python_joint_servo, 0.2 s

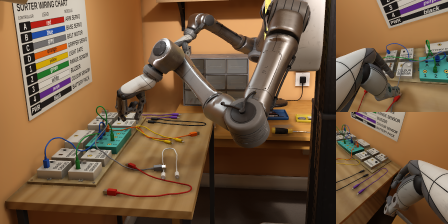R joints 5 55 8 131 75 -81 23, 498 -344 201, -12 32 -94, 94 34 0, 10, tips 17 32 122, 18 70 123, 6 47 80, -11 44 71. L joints 16 48 -22 132 20 -97 79, 559 333 161, 12 -15 -98, -85 -52 -2, 13, tips 15 -30 135, 16 -71 135, 7 -47 81, -11 -44 71. Torso joints 760. Base. Camera 206 1549 545, 18 -94 -28, -98 -18 -4
right.servo_j([0.091, 0.952, 0.132, 2.280, 1.305, -1.406, 0.403])
right.gripper.move(0.010)
right.move_thumb(0.017, 0.032, 0.122)
right.move_index(0.018, 0.070, 0.123)
right.move_middle(0.006, 0.047, 0.080)
right.move_ring(-0.011, 0.044, 0.071)
left.servo_j([0.273, 0.845, -0.387, 2.309, 0.348, -1.688, 1.371])
left.gripper.move(0.013)
left.move_thumb(0.015, -0.030, 0.135)
left.move_index(0.016, -0.071, 0.135)
left.move_middle(0.007, -0.047, 0.081)
left.move_ring(-0.011, -0.044, 0.071)
torso.move(0.760)
base.move(0.000, 0.000, 0.000)

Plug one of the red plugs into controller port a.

right.servo_j([0.091, 0.952, 0.130, 2.279, 1.303, -1.406, 0.404])
right.move_index(0.018, 0.069, 0.123)
right.move_middle(0.006, 0.047, 0.079)
left.servo_j([0.034, 0.826, -0.209, 2.360, 0.309, -1.506, 1.448])
left.move_thumb(0.014, -0.030, 0.134)
left.move_middle(0.006, -0.047, 0.080)
